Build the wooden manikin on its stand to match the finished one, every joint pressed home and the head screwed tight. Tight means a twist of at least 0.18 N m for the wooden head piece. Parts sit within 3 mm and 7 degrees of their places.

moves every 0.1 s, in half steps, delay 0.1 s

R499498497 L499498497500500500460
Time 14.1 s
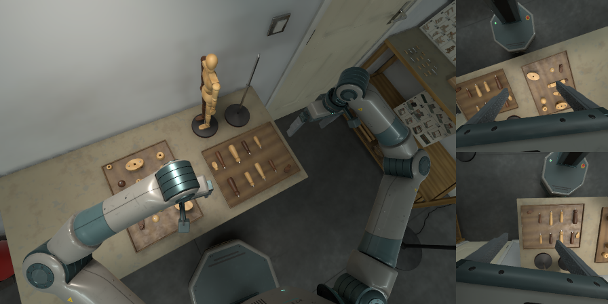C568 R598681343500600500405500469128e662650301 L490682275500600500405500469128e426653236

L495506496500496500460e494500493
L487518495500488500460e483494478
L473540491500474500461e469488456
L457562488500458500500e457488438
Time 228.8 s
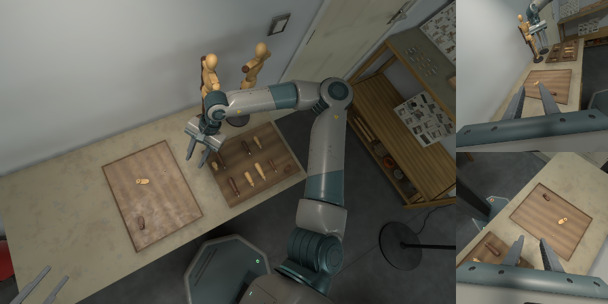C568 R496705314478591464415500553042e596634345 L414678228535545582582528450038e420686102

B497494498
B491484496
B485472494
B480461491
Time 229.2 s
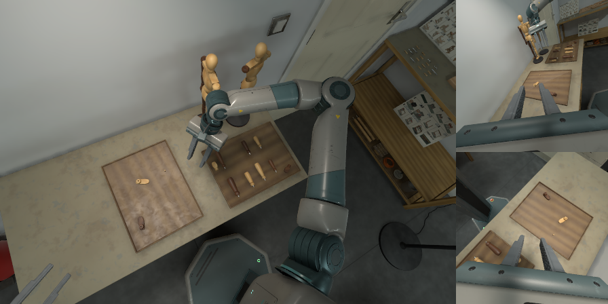C568 R499705315478591465415500553042e600634347 L416679230536544582582528449038e422686105

B475453489
B472448488
B471445487
B471446487
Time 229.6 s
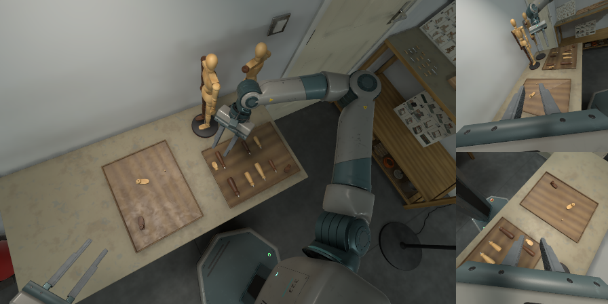C568 R524705329476591465417500556042e625634356 L439678246538545581580528447038e439686120

B472449488
B475454489
R500498496 B480461491
B485471493
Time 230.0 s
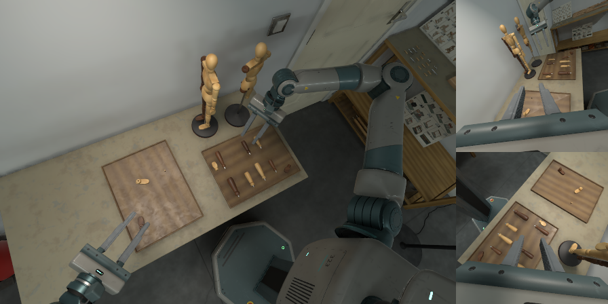C568 R552705343475591466419500559042e653634366 L464678263541545579578528444038e459686137

B491483496
B496493498
B496492498
B492481495
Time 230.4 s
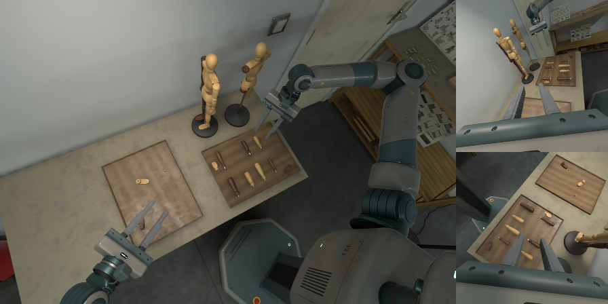C568 R563705348474591466420500560042e664634370 L473678270542545579577528443038e467686143

B486468493
B482458490
B478450488
B476445487
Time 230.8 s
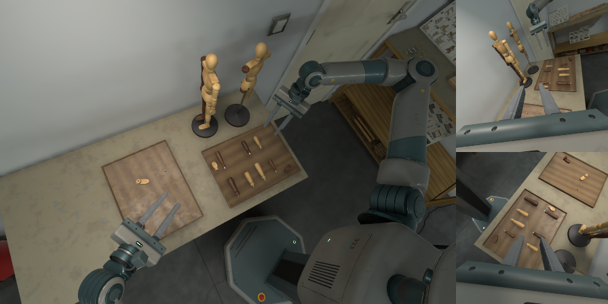C568 R576705355474591467421500562042e680634375 L485678278544545578576528441038e477686153

B475443487
B476445487
B477449488
B480456490
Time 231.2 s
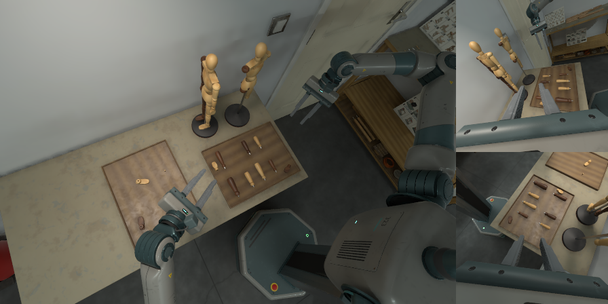C568 R606705369473591468424500565042e709634385 L512678297547545576573528438038e499686171

B485465492
B490476494
B495488497
hold
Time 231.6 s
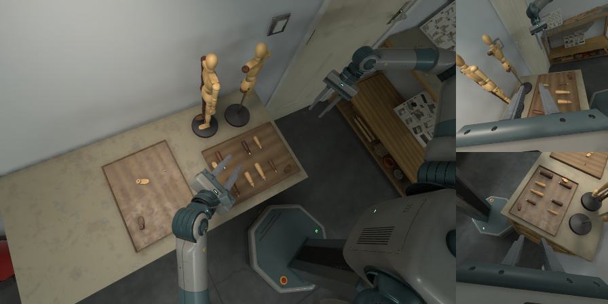C568 R626705378471590469426500567042e728634391 L530678308549545575572528436038e513686182

hold
hold
hold
hold
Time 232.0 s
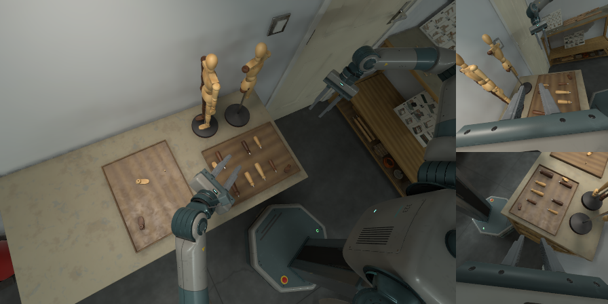C568 R625705378472591469425500567042e729634391 L529678308549545575572528436038e513686183

hold
hold
hold
R492500488500508496500 L487506501499500508504
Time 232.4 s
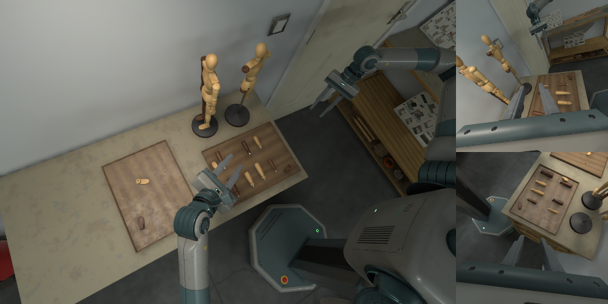C568 R626705378472591469426500567042e730634391 L530678308549545575572528436038e513686183

R482504477499518493500 L473516506497498518500
R463510458497534486500 L448532510491498535500
R446514442496548479500 L425548514488496549500
R433516428496560474500e394450520 L405562514483496560500
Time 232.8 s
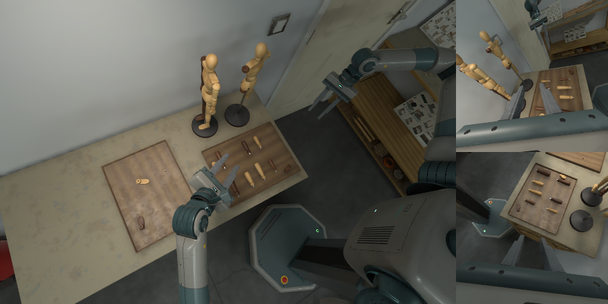C568 R624706375473592471432503573042e726632392 L526681309544551574569533436042e513685184

R426516423497566472500e376440517 L394568514478498567500
R425514420497570472500e361436510 L391572512475498570500
R424512422498572475500e356434502 L389574509472500571500
R423514421497572477500 L392578504470502570500
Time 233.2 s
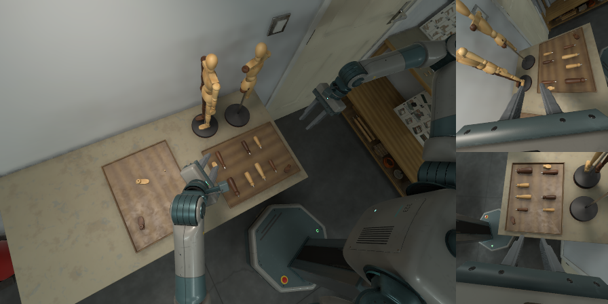C568 R612709363478595478464513592042e707623395 L510692312522571567555548432042e510680190

R421516421499574478500 L393580500467502568500
R418520422500574478500 L392582498463504567500
R417526425502574481500 L391580495461504566500
R417534430505576483500e327464448 L395582492456504564500
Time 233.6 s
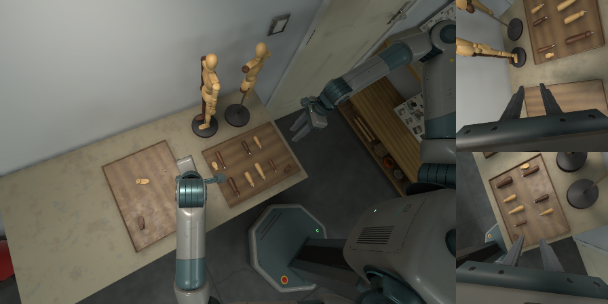C568 R598712350485598485507516598042e680613392 L491706312492585552534551421042e508677197

R418542432504576484500e332478441 L398582489454504561500
R419550435506576485500e336488435 L401580488451504559500
R424558437507576488500e343504429 L400580486448504556500
R436568442509574489500e354522429 L402580484445504553500
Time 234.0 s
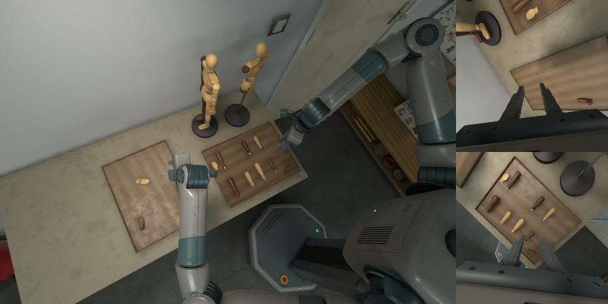C568 R584719338490599494550510586042e652608382 L473720310463588530516537409042e508676207

R444578448510572491500e374554444 L406580482447502549500
R457584458509562495500e398572459 L414576483452502541500
R468584469508550497500 L424570485463500532500
R481570483505532498500 L443554491476500520500
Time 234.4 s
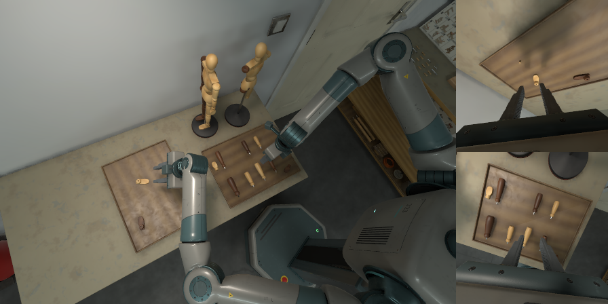C568 R574732329496600502581502559042e630614372 L456734307440580504507511401042e510678220

R491554492 L462538492486500512500
R499530497502506501500 L481520494
R501514498
hold
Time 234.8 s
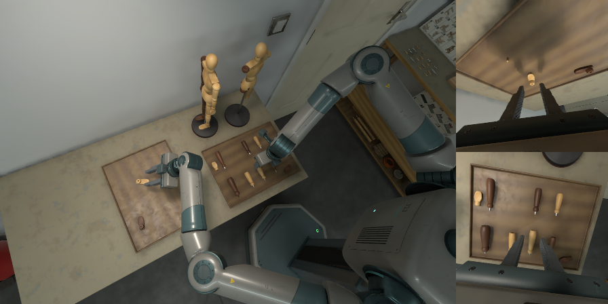C568 R571742327498600505588499547042e622622368 L448742306434575495507499400042e512680226

hold
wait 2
R504498502
R506498502 L505496504
hold
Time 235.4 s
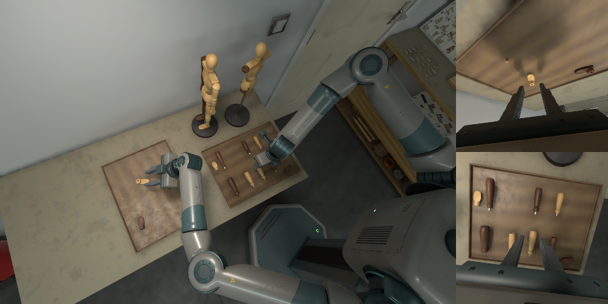C568 R571743327498600505588499547042e622623368 L448743306433574495507500400042e512680226

hold
hold
hold
R504508500
R504518500e502532512
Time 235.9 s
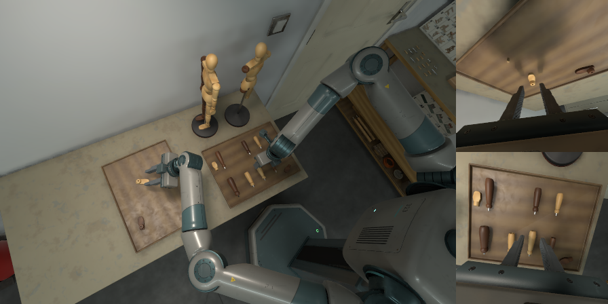C568 R571743327498600505588499547042e622622368 L448743306433574495507500400042e512680227

R506534501499500502500e503556519
R506546501e501564518
R506550502
R504546502 L504498500
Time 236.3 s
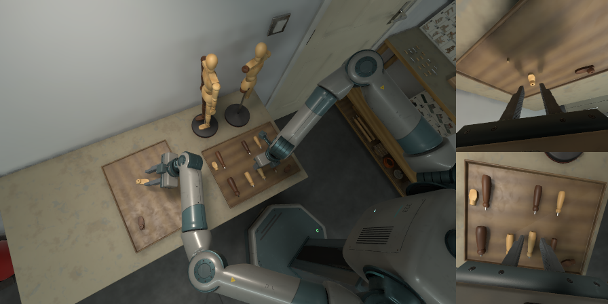C568 R571748327498600505588500547042e623629371 L448742306433574495507500400042e512680227

R504534500
R503522499
hold
hold
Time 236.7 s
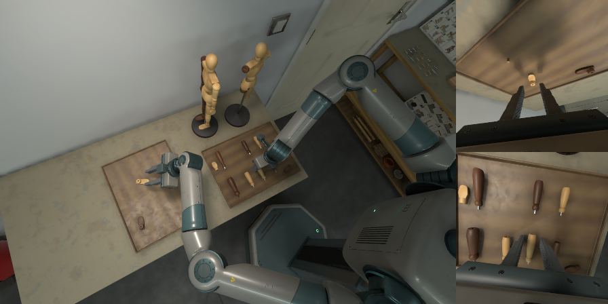C568 R571755327497600505588500547042e622635371 L448743306433574495507500400042e512680227

hold
hold
R503498499500500500460
R503498499500500500460
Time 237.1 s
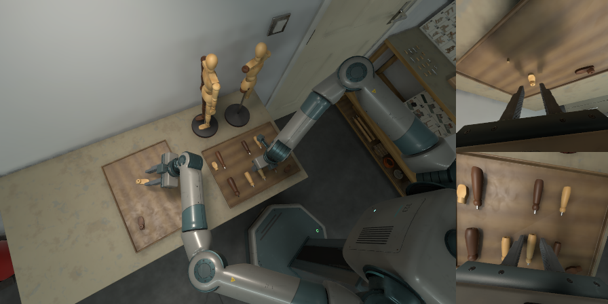C568 R571755327497600505588500547037e621635371 L448743306433574495507500400042e512680227

R504498500500500500477
hold
hold
R502498501
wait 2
L498502499
L493508497
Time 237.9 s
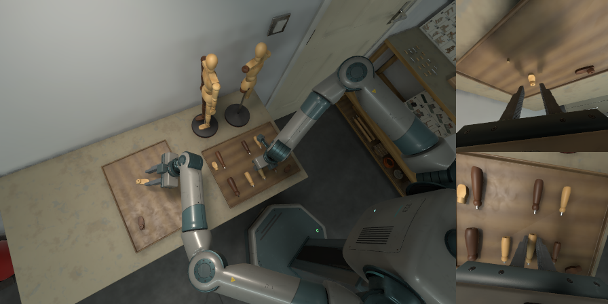C568 R572755327497600505588500547022e622635371 L448743306433574495507500400042e512680227

L484520496
L476528494
L469536496
L468538497
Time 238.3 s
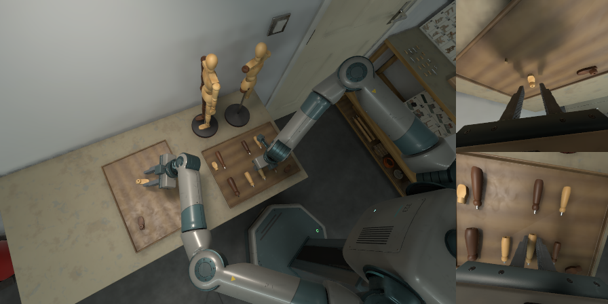C568 R572755327497600505588500547022e622635371 L446746306433574495507500400042e513682227

L473536497
L479528498
L484518497
L490510498
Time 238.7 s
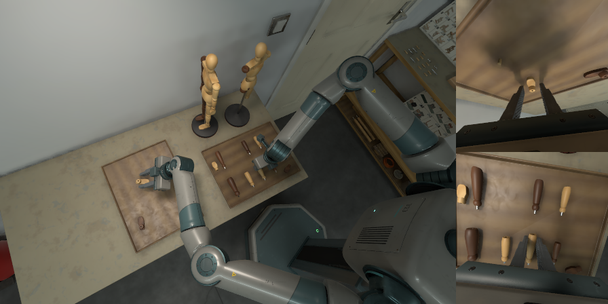C568 R571755327497600505588500547022e621635371 L440752305433575495507499400042e514684230

hold
hold
hold
L502496501502500501460
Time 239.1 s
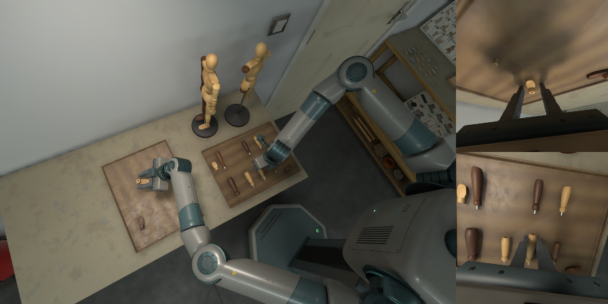C568 R572755327497600505588500547022e621635371 L439754305433574495507500400042e515684230

L502496501502500501460
L503496499500500500463
hold
hold
hold
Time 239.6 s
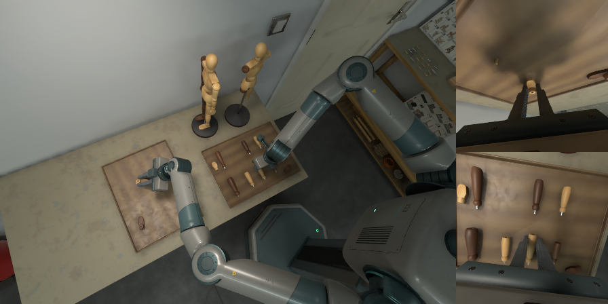C568 R571755327497600505588500547022e622635371 L438754305433574495507500400022e514684230

R503490499 L504488502
R503478499 L504476500
R503456499 L504450500
R502436501 L505426498
R500412504498494504500e528444510 L519408497502502496500
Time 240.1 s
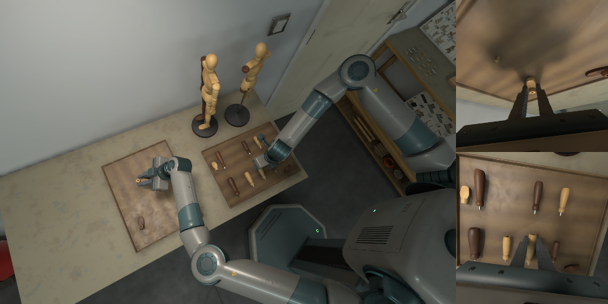C568 R571752327497600505588500547022e622633371 L439751305433574496506500400022e514683230

R495396511496486509500e548434520 L539400495503508493500
R492392525495472517500e568438533 L571410496504514484500
R484398537493460525500e589452547 L599422497505520478500
R476412551494450534500e604474557 L621438502507526475500
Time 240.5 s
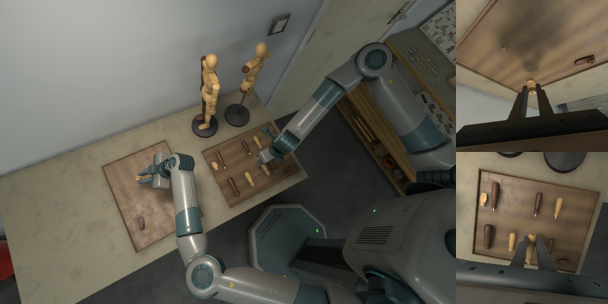C568 R570737329492600503585505553022e629622374 L444736305436577499503502400022e510676223

R471426564494446539500e614498564 L633448509505528472500
R465440572496444544500e615516562 L642460515506530470500
R460454579500444546500e608530557 L647470521506532470500
R454472583505446550500e598546550 L649480527508532471500
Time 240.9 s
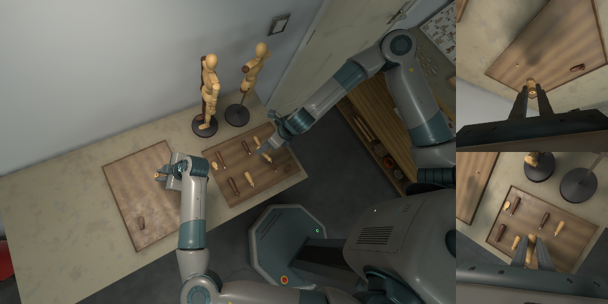C568 R565723338472596494562523575022e647619384 L465726306448585512488506401022e508672213

R451486584509448551500 L648488530507532473500
R448500580510452552500 L645496533507532473500
R452510573512458549500 L646500536507532475500
R460514557511468540500 L645508538507532475500
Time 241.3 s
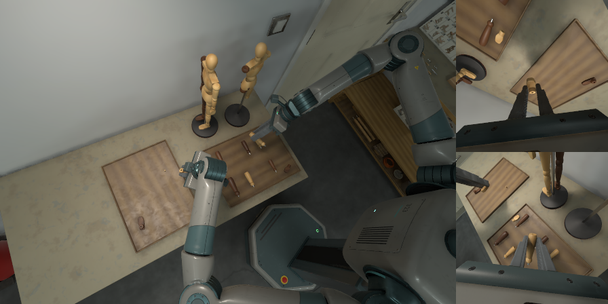C568 R557720352450585484528533590022e663628393 L489724311465591524471514405022e508672211

R472514540509478530500 L647514538507530475500
R484508522505488519500 L644522540507530475500
R492504508502494510500 L645524542508532475500
R499500502 L644526544508532475500
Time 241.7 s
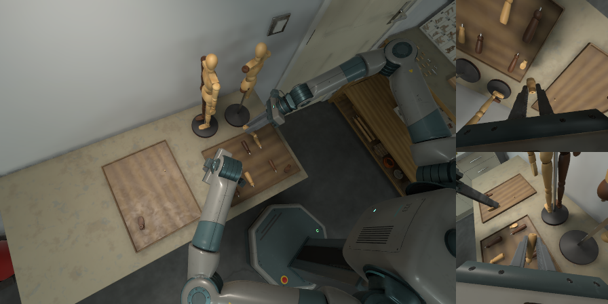C568 R551723360437575479507532594022e668637396 L512726319483593532458522412022e509676214

R500498500502500501500 L643530548510532476500
L638532548510532476500
L636536547510532476500
L633538550510532476500e532558546
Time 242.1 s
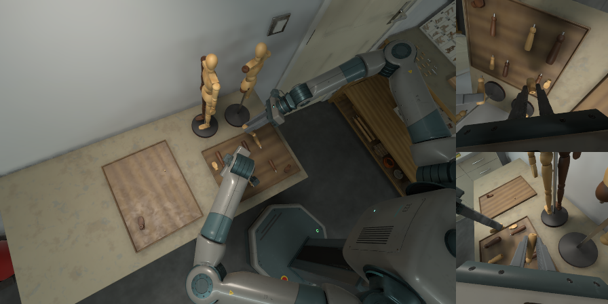C568 R550723361436574479506532595022e669638396 L536731327502592538446533423022e511682220

L631540554510534476500e539562551
L630538562514536473500
L623534568514538471500
L606520573518538468500
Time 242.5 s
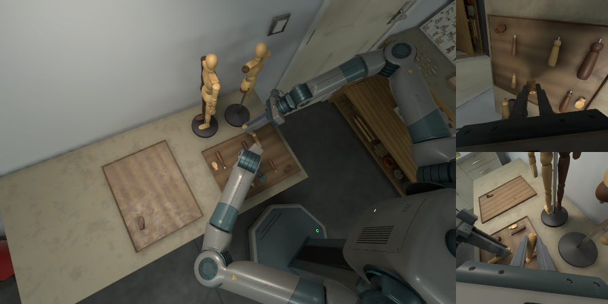C568 R550723361436574479506532595022e669637396 L558738337523588541437545437022e517692229

L583504576519536467500
R502498496 L545484569516530472500
L513472556513520479500
L489468537509512489500
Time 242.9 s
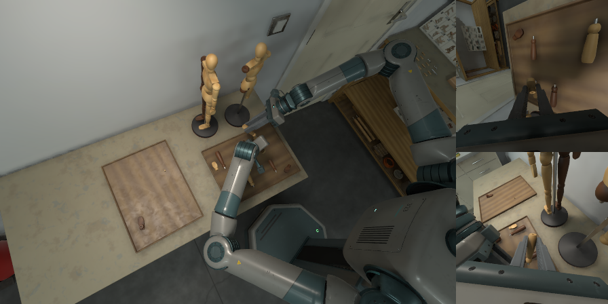C568 R550723361436574479506532595022e669637396 L573740350547578541436562456022e524699239

L478470521
L480478511
L485486505
L493492501
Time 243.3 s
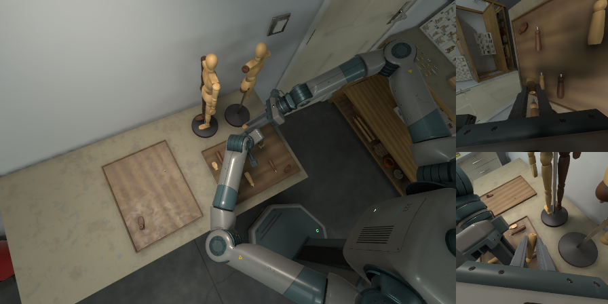C568 R550723361436574479506532595022e669637396 L570736355553574542437567461022e525697243

hold
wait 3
R502498496
R501498494 L498498495
R501498492
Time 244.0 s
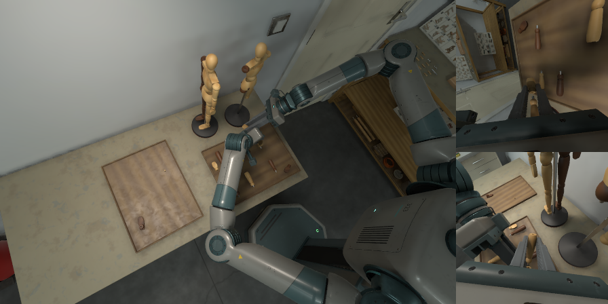C568 R550723361436574479506532595022e669637396 L569735355553574542437567461022e525697243

hold
R501498494
hold
hold
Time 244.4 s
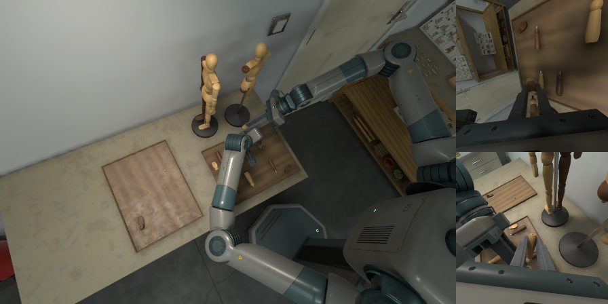C568 R550723360436574479506532595022e668637396 L569735355553574542437567461022e524697243

hold
L497494497
L494490498501500498500
L492488499
L492488499
L492490499
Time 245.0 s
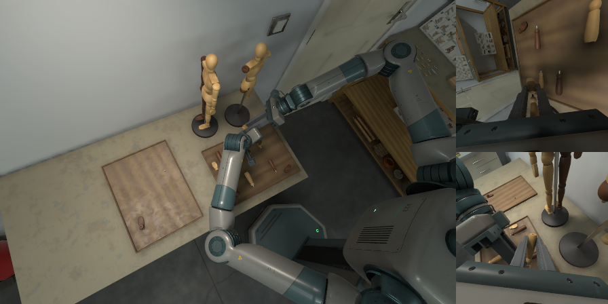C568 R550723360436574479506532595022e668637396 L568734355553574542437567462022e524696242

L492490499
L492490499
L493490501500500500500
L493492501
